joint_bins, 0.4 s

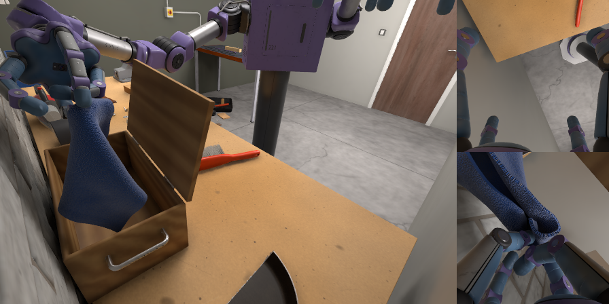R joints 60 38 45 106 -87 -51, 852 -528 337, 77 55 -33, 11 40 91, 2, tips 0 -8 177, -23 0 138, 1 14 180, -50 0 179. L joints 116 -20 2 79 -158 156, 685 -7 500, 0 0 -100, -44 -90 0, 195, tips 0 110 179, 110 0 179, 0 -110 179, -110 0 179. Camera 1196 -324 478, -84 7 -54, 5 100 5

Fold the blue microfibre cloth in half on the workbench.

149 110 129 88 146 89 0 128 128 128 128 128 128 128 128 128 128 128 128 128 128 128 128 128 128 255 128 128 128 128 128 128 128 128 128 128 128 128
